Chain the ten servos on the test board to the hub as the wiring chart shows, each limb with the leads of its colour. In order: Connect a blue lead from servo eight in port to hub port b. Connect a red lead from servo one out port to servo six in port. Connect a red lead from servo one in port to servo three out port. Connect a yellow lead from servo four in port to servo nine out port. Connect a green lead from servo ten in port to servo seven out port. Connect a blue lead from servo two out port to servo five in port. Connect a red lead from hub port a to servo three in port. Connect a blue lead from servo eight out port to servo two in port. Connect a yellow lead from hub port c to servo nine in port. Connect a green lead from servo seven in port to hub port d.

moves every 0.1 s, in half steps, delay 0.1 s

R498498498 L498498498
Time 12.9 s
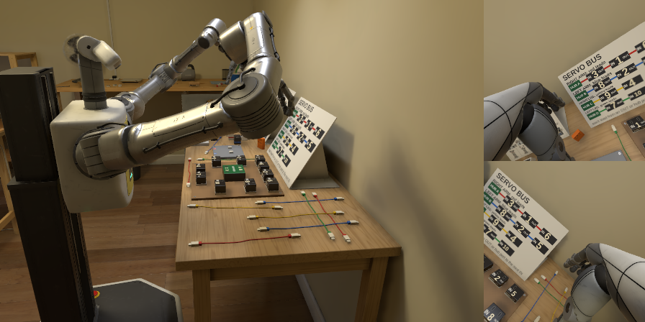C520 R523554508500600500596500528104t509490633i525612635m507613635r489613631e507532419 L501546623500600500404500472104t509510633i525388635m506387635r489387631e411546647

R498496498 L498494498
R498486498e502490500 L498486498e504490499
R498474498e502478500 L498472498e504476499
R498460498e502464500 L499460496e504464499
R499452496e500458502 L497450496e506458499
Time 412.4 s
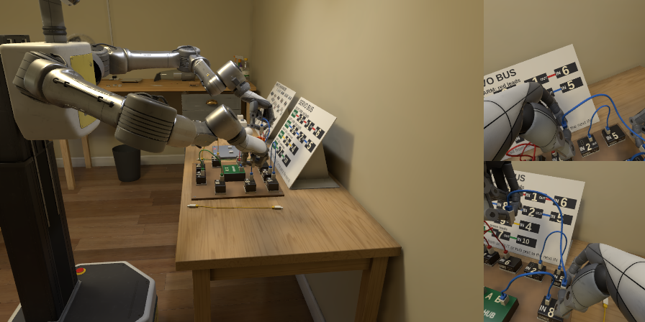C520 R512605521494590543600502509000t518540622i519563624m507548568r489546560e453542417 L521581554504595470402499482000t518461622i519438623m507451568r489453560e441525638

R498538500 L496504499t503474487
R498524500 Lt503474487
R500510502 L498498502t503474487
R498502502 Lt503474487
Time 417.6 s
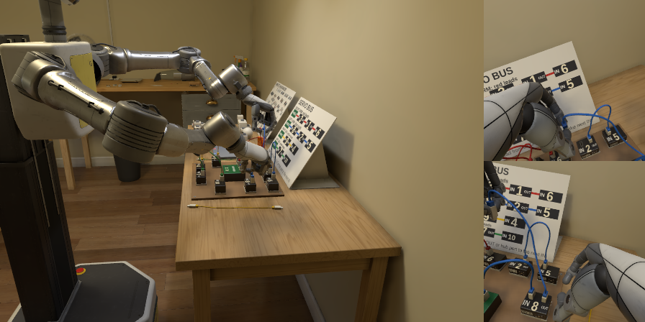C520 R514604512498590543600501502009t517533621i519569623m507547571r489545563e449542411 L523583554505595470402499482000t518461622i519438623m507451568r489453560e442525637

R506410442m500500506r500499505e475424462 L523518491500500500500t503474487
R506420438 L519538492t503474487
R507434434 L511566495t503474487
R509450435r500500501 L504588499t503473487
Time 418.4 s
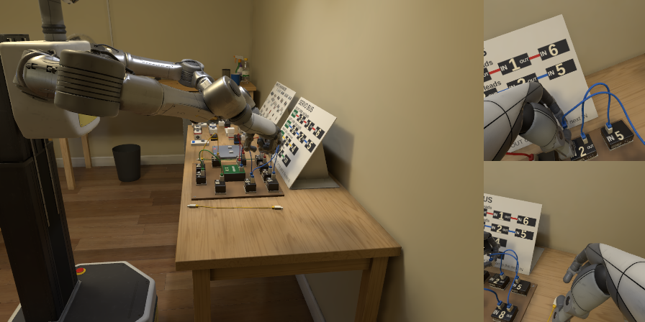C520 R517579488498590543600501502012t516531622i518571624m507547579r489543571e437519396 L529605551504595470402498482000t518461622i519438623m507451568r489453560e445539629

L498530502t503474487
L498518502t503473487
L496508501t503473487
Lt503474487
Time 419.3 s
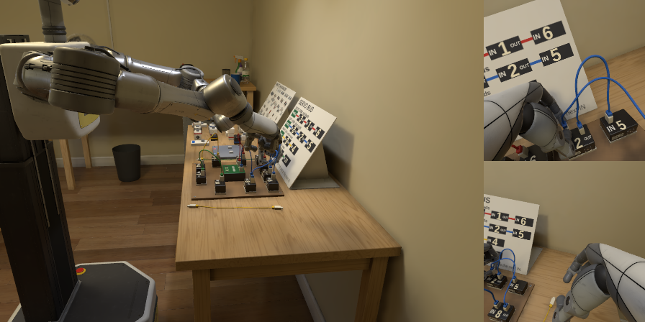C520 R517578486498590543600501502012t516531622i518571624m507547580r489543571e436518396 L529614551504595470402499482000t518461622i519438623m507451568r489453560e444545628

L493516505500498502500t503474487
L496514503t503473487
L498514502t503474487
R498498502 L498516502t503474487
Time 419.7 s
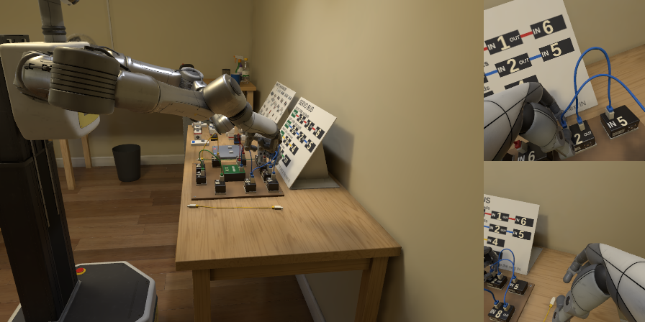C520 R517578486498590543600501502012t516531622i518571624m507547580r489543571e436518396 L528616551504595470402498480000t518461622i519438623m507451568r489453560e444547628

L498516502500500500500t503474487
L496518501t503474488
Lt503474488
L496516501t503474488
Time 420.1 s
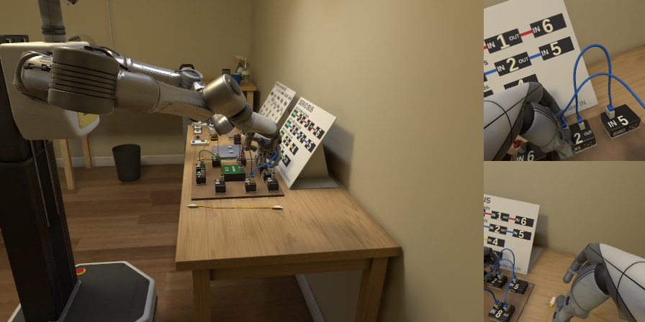C520 R517578486498590543600501502012t516531622i518571624m507547580r489543571e436518396 L529617552505595470402498480000t518461621i519438623m507451568r489453560e444548628

L496516501t503474488
L496514501t503474488
L496516501t503474488
L496518501t503474488
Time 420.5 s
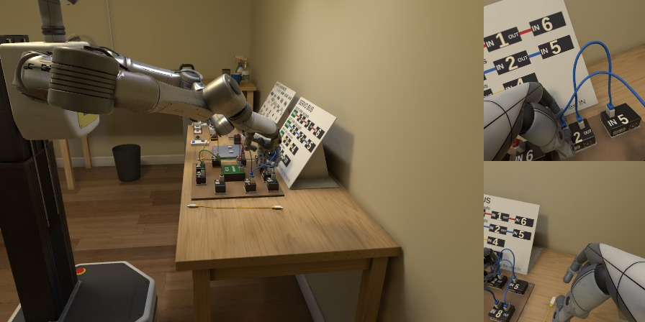C520 R517578486498590543600501502012t516531622i518571624m507547580r489543571e436518396 L529618552505595470402498480000t518461621i519438623m507451568r489453560e444549628

Lt503474488
L496520499t503474488i505525484
Lt503474488
Lt503474488
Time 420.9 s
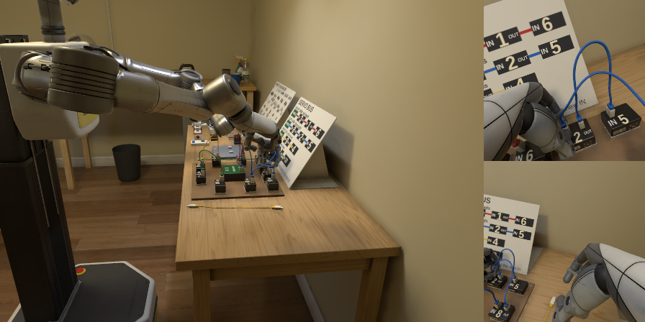C520 R517578486498590543600501502012t516531622i518571624m507547580r489543571e436518396 L529618552505595470402499480001t518462621i519438623m507451568r489453560e444549628

Lt503474488
Lt503474489
Lt503474489
Lt503474489
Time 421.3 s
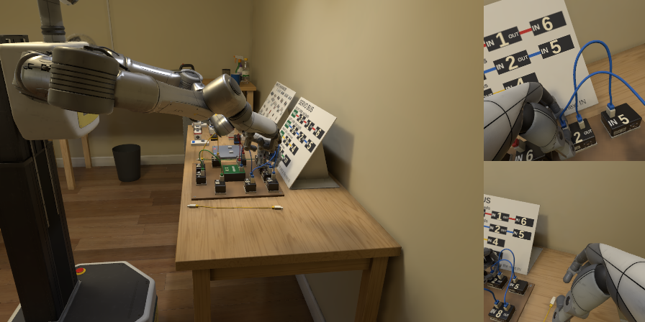C520 R517578486498590543600501502012t516531622i518571624m507547580r489543571e436518396 L529618552505595470402499480001t518462621i520438623m507451568r489453560e444549628

L496516499t503474489
R502502502498496500500 L496510499t503474489
R504504503498492498500 L496502499t502476490i504523486
R508508503497484496500 L496500499t502481493i503518490
R510512503495476495500 Lt501488496i502512494
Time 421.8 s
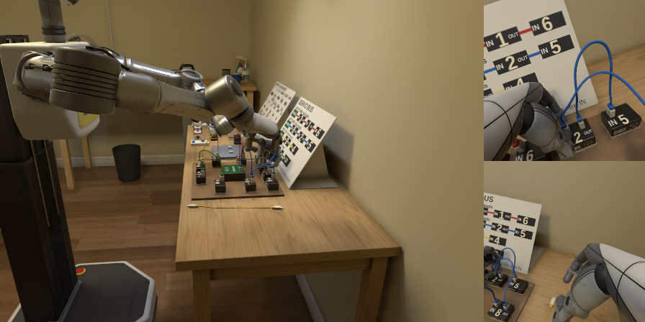C520 R518579486497591542600500506012t516531622i518571624m507547580r489543571e436518396 L529618552504595470402498480000t518462621i520438623m507451568r489453560e444549628

R513516506493470493500e518490516 Lt501496498i501504498
R515520506493466493500 L496500501t500500499i501500500
R517522506493464491500 L495494507t500501500i499500500
R517522506491464491500 L494484511
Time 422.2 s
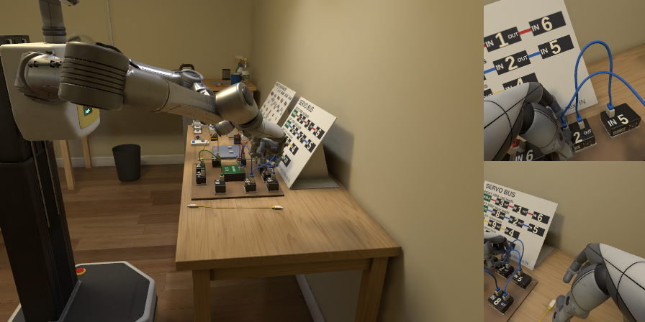C520 R522584487492593535595496531012t516531622i518571624m507547580r489543571e440516400 L528618552504595470402498480003t518463621i520436623m507451568r489453560e444549628

R515522508491464491500 L493472519t500501500i500500499
R515520508491464491500 L494460528t499503500i500498499
R517520508491464491500 L493446535t499506500i500493500m500501503r500501503e492458529
R517522506491464491500 L493434539i499493501m500502507r500502506e492450531
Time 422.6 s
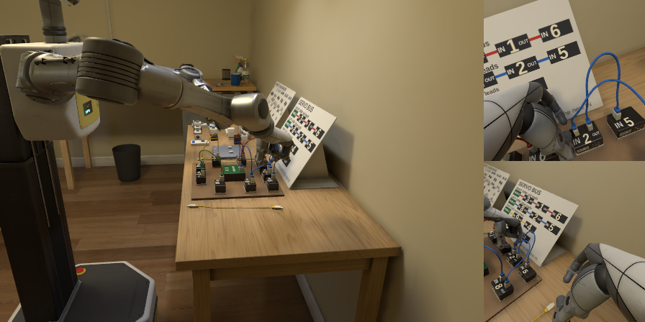C520 R525589488490596527583493555012t516531622i518571624m507547580r489543571e445515405 L528610557504595470402498480007t517466621i519433623m507452568r489454561e442544634

R517522506491464491500 L494420546m500502508r500503507e489442535
R515522506491462491500 L491414551t500502501i499498500m500500507r500502507e485438538
R515522506491462491500 L485410551m499499505e478440542
R515522508491462491500 L475412549498502500500i499499500r500500503e474440545
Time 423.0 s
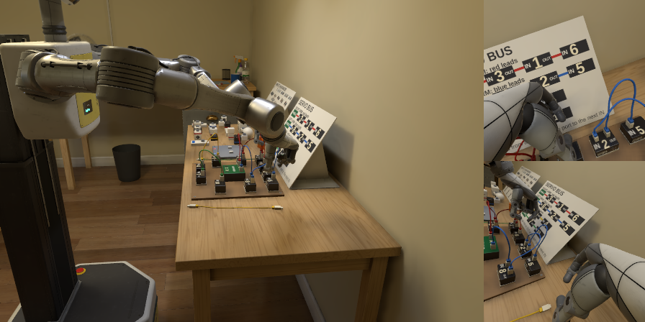C520 R529593489489597520568492573012t516531622i518571624m507547580r489543571e449518409 L527596565505595470402498480012t516469622i518429623m507453577r489457569e440534640

R515522508491464491500e528546536 L458426545496502499500t500501500m500500502
R515522506491464491500e531538542 L440434541494504499500t500501500i500499500
R515520506491464491500 L423442534492504499500t500501500
R513524506491464491500 L409454531492506501500t500501500i500499500
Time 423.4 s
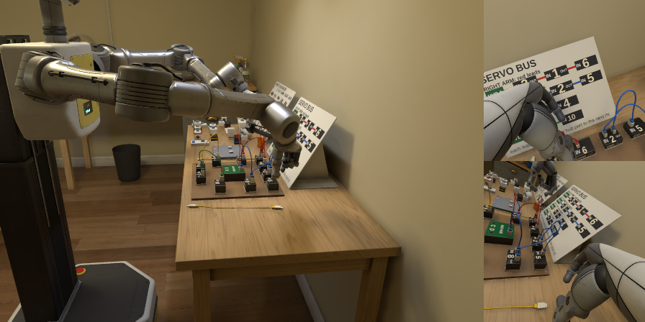C520 R533598489491599512547493588012t516531622i518571624m507547580r489543571e454526415 L517581574506594467402499482014t516470622i518428624m507453580r489457571e431523651

R515520506491464491500 L404456528492506501500t500501500
R515524506491464491500 L404458528490506501500t500501500
R515532506493464491500 L414462525492506499500
R513542506493468493500 L427468521492504499500e441474537
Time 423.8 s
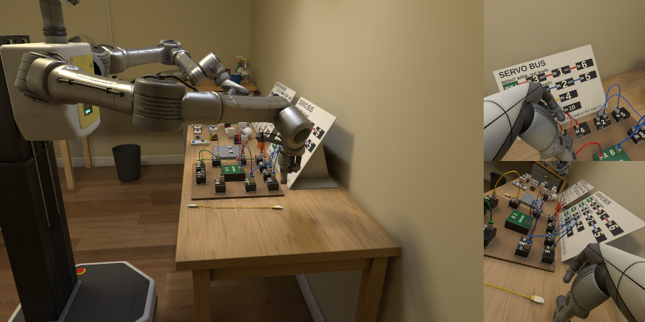C520 R537604490496600504519497598012t516531622i518571624m507547580r489543571e460534427 L497571580506592461401500486015t516472622i518427624m507453580r489457571e413518667

R512552504493474493500 L446478513494504501500
R510552501495480495500 L464486509
R506546501497486496500 L481494504
R504530503
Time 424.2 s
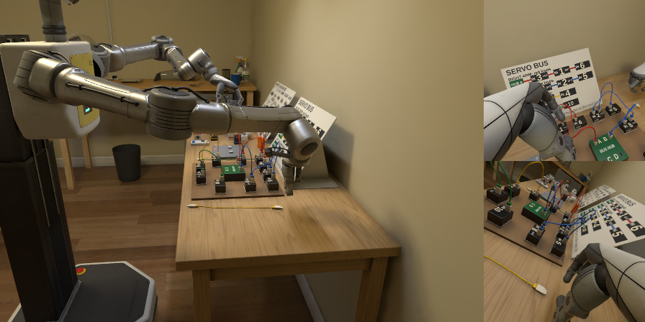C520 R539615491499600501503499600012t516531622i518571624m507547580r489543571e464541436 L489568582505591458401499487015t516472622i518427624m507453580r489457571e406514671

R500514500498498498500
hold
hold
hold
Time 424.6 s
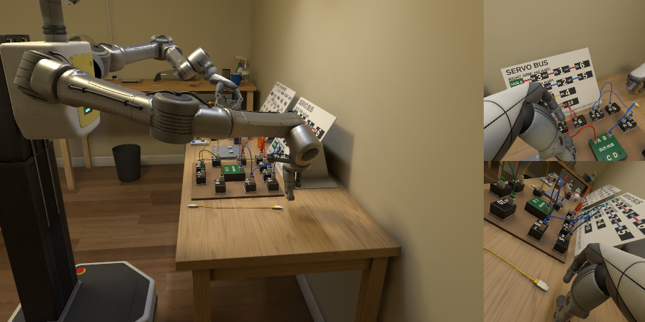C520 R540617491500600500502500600012t516531622i518571624m507547580r489543571e464542438 L489568582505591458401499487015t516472622i518427624m507453580r489457571e406514671

hold
hold
hold
L498498498
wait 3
R490506501500496500500
R483514504500492500500
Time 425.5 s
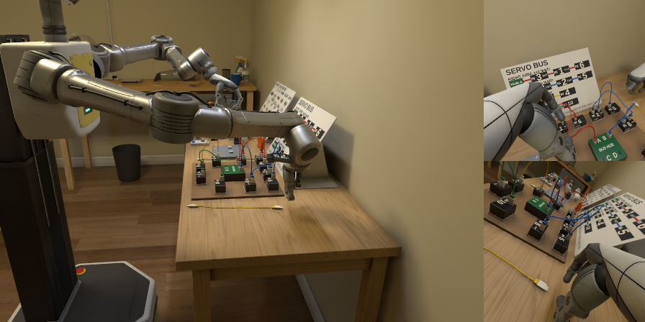C520 R540617491500600500502500600012t516531622i518571624m507547580r489543571e464543437 L489568582504591458401499487015t516472622i518427624m507453580r489457571e406514670

R473526509500488500500
R466534510500486500500
R473540507500490500500e500520512
R481538504500494500500
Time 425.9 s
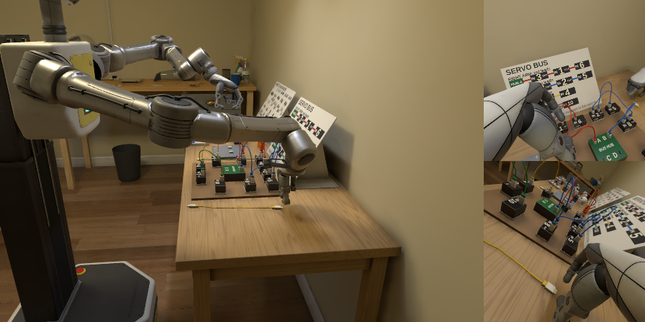C520 R535622492500600500495500600012t516531622i518571624m507547580r489543571e463545437 L489568582504591458401499487015t516472622i518427624m507453580r489457571e406514670

R492528501
R494520499
hold
R498500500
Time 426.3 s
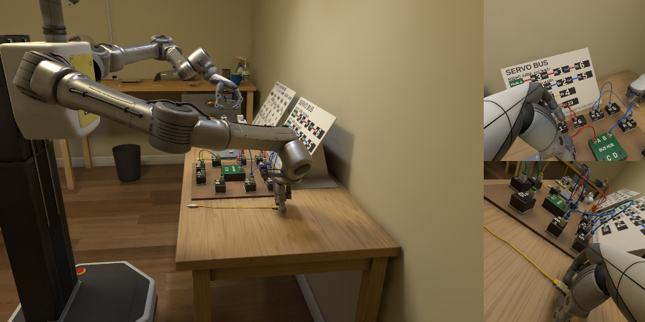C520 R533629493499600500492500600012t516531622i518571624m507547580r489543571e463549438 L489568582504591458401499487015t516472622i518427624m507453580r489457571e406514670

hold
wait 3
R496500499t500502500i500498500
Rt500503499i500497499
Rt501509497i501491496m500500498r500500498
